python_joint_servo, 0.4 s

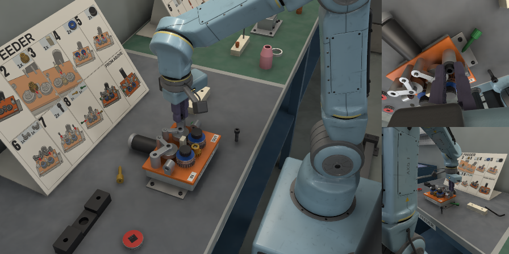R joints -13 4 6 116 -20 70 21, 407 119 85, 0 0 -100, -35 -94 0, 12. Torso joints 356. Camera 63 773 698, 33 -68 -66, -91 -41 -3
arm.servo_j([-0.229, 0.075, 0.109, 2.028, -0.346, 1.219, 0.362])
arm.gripper.move(0.012)
torso.move(0.356)

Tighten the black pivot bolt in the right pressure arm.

arm.servo_j([-0.263, 0.082, 0.057, 2.025, -0.336, 1.213, 1.149])
arm.gripper.move(0.000)
